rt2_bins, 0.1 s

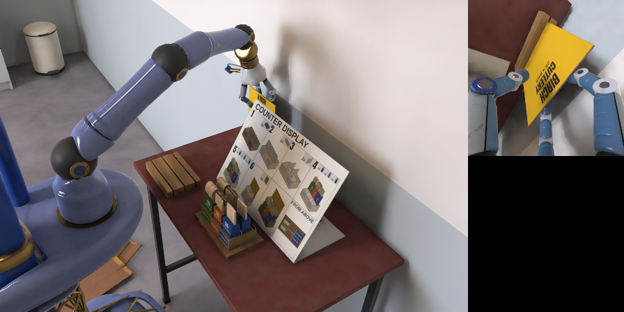R 728 -13 1004, 30 -6 -95, 93 -21 30, 54, tips 0 -35 147, 30 18 146, -30 18 147. Base. Camera -291 -928 1812, 55 56 -61, 72 -70 1

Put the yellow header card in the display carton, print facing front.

0 128 128 128 128 128 128 158 128 128 128 128 128 128 128 128 128 128 128 128
